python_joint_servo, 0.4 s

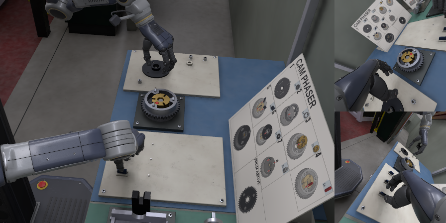R joints 76 59 -103 98 92 -68 -71, 369 -197 52, 0 0 -100, 0 100 0, 17, tips 15 31 125, 24 63 125, 6 63 125, -10 40 66, -21 39 60. L joints 80 30 -93 115 36 -72 -5, 429 164 90, 2 -2 -100, -87 50 -3, 47, tips 15 -16 124, 24 -78 125, 6 -78 125, -10 -40 66, -21 -39 60. Torso joints 705. Base. Camera 487 -793 802, -1 73 -69, 100 6 4
right.servo_j([1.321, 1.026, -1.795, 1.711, 1.607, -1.183, -1.238])
right.gripper.move(0.017)
right.move_thumb(0.015, 0.031, 0.125)
right.move_index(0.024, 0.063, 0.125)
right.move_middle(0.006, 0.063, 0.125)
right.move_ring(-0.010, 0.040, 0.066)
right.move_little(-0.021, 0.039, 0.060)
left.servo_j([1.405, 0.525, -1.617, 2.005, 0.622, -1.249, -0.085])
left.gripper.move(0.047)
left.move_thumb(0.015, -0.016, 0.124)
left.move_index(0.024, -0.078, 0.125)
left.move_middle(0.006, -0.078, 0.125)
left.move_ring(-0.010, -0.040, 0.066)
left.move_little(-0.021, -0.039, 0.060)
torso.move(0.705)
base.move(0.000, 0.000, 0.000)

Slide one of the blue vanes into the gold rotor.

right.servo_j([1.320, 1.026, -1.795, 1.709, 1.607, -1.183, -1.239])
right.move_ring(-0.010, 0.041, 0.065)
left.servo_j([1.619, 0.633, -1.618, 1.932, 0.853, -1.207, -0.318])
left.move_index(0.023, -0.078, 0.125)
